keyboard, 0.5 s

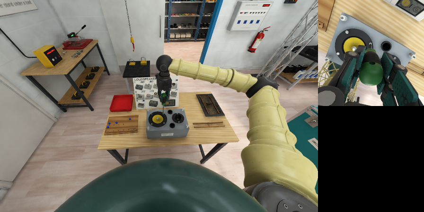R 31 489 518, 1 100 0, 97 -1 25, 31. Base. Head -5 48. Camera 803, 0 74 67, 100 0 0

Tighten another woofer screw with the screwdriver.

> d2 s1 i1 e54 l1 x31
